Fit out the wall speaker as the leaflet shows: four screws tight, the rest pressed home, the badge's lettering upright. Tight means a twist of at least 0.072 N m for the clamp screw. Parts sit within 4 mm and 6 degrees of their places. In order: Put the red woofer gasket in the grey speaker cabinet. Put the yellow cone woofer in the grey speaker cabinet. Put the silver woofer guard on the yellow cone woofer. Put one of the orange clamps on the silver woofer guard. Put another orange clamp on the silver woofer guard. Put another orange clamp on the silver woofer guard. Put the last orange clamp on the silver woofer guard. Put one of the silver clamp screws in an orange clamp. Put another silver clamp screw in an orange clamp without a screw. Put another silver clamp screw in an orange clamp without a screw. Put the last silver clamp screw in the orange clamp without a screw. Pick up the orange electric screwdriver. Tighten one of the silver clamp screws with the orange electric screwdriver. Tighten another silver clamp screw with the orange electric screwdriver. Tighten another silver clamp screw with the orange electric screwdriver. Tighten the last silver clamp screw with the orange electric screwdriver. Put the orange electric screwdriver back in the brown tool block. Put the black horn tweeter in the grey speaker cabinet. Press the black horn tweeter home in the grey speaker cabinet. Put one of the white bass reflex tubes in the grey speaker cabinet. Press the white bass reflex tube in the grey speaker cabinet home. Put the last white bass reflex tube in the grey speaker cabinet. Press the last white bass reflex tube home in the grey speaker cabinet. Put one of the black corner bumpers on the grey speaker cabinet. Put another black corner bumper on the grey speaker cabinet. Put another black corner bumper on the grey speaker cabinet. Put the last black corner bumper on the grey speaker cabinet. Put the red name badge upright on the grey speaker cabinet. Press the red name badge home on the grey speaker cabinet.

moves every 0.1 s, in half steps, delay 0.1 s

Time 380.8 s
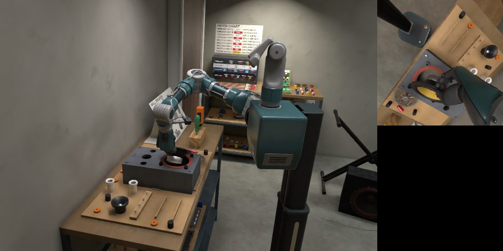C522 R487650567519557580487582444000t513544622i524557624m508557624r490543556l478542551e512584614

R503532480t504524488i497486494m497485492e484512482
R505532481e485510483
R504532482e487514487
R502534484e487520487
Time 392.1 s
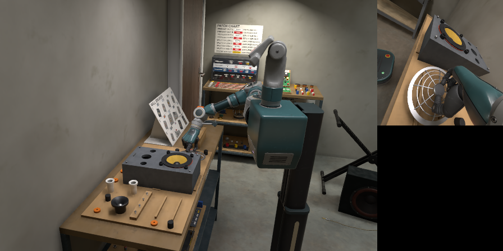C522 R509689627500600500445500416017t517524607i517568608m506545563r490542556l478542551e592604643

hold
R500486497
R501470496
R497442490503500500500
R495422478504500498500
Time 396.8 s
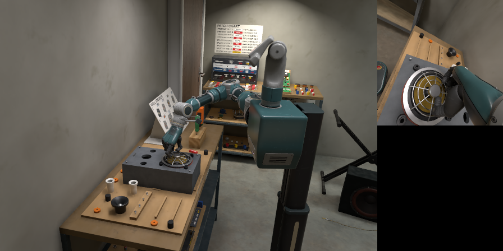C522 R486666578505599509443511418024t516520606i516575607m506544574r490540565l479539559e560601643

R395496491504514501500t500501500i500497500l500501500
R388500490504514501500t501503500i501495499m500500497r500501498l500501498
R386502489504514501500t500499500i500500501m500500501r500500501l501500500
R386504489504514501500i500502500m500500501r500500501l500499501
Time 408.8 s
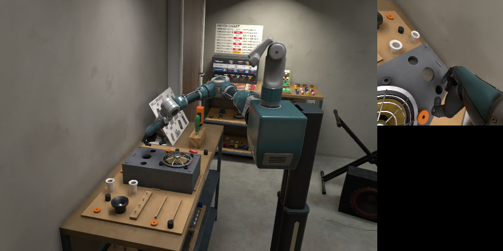C522 R461663596516598511402515509023t516520607i516574608m506544574r490540566l479540559e545596639

R424502496505554494500
R424504496503552492500
R423504495502552494500
R421506496502552494500
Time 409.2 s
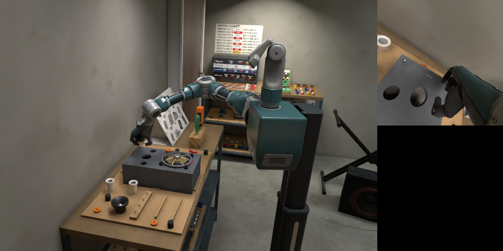C522 R445664595525597505413520544023t516520607i516574608m506544574r490540566l479540559e526594628

R423506498501552493500
R426510497501552493500e421514412
R434522496499546494500e433522414
R447542496500538497500e440532415
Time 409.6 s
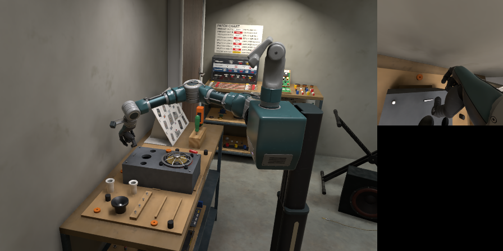C522 R430666595530595495435525572023t516520607i516574608m506544574r490540566l479540559e510596613

R466570498500526497500
R483596499
R496606499502504501500
R502600501
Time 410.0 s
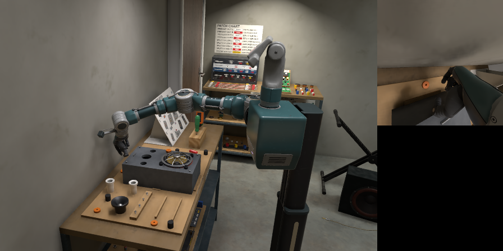C522 R423682594531594489448527581023t516520607i516574608m506544574r490540566l479540559e501605599

R502576501
R502550501
R503526500
hold
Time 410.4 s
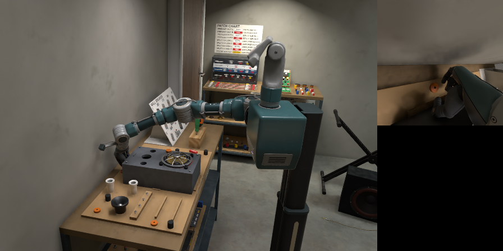C522 R422696595531595490448526581023t516520607i516574608m506544574r490540566l479540559e499614594

hold
hold
R500508497
R498518496
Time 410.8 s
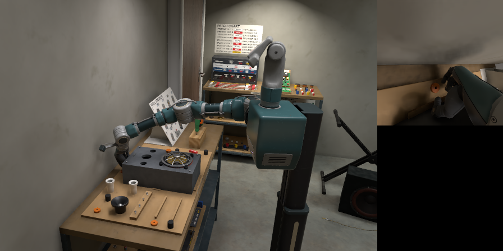C522 R423697595530595490448525581023t516520607i516574608m506544574r490540566l479540559e499615594

R499526494
R501522496
hold
R505508494i500502501
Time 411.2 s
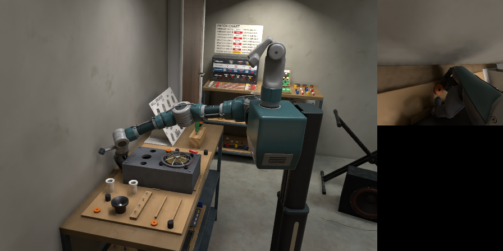C522 R422701595530595490448525582023t516520607i517572606m506544574r490540566l479540559e499618591

Rt501505500i500496501
hold
R505508494t501505500
Ri500496501
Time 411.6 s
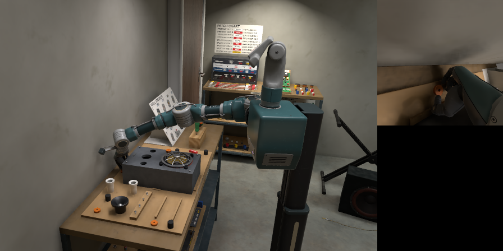C522 R421701595530595491448524582018t517524607i517570606m506544574r490540566l479540559e499619590

Rt500502500i500496501
hold
Rt500502500
Rt500503500i500496501
hold
Rt500503500i500496501
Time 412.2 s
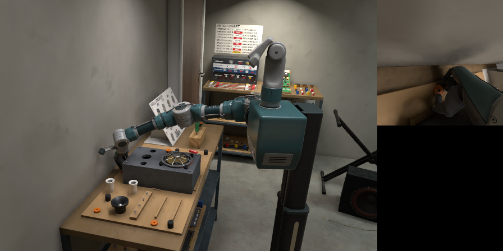C522 R421701595529595491448524582013t517528607i517568607m506544574r490540566l479540559e499619590

Ri501496501
Rt501502500i501496501
Rt501503500i500501500
Rt501503500i500501500
Rt501503500
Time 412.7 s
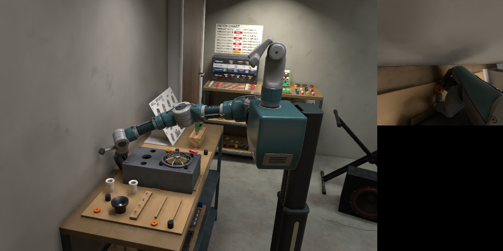C522 R421701595530595490448525582009t517530606i518566607m506544574r490540566l479540559e499619590

hold
R507500495t501502501i500500501
R507486495t501502501e498486503
R507474495
R507464498t500499500
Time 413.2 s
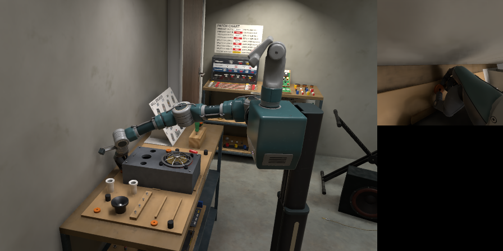C522 R422700594530595490448525581007t518533607i517567608m506544574r490540566l479540559e499616592

R506472499t500500499i500497499
R504484501t500499500i500497500
Rt500502500i501495500
Rt500502500i501495500
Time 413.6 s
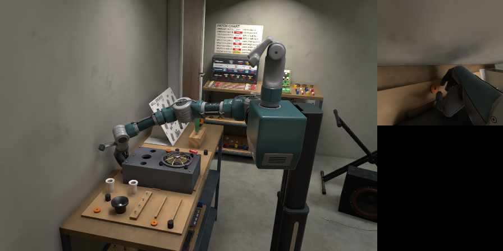C522 R422695595530595490448525581006t518533606i518565608m506544574r490540566l479540559e499614593

Ri501495500
Rt500502500i500495500
Ri500495500
Rt500501500i501495500
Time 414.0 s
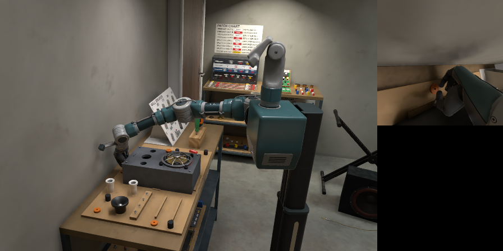C522 R422695595530595490448525581001t518535606i519559608m506544574r490540566l479540559e499614594

Rt500502500i501495500
Rt500502500i501495500
Rt500503500
R504500498t500494500i499509500
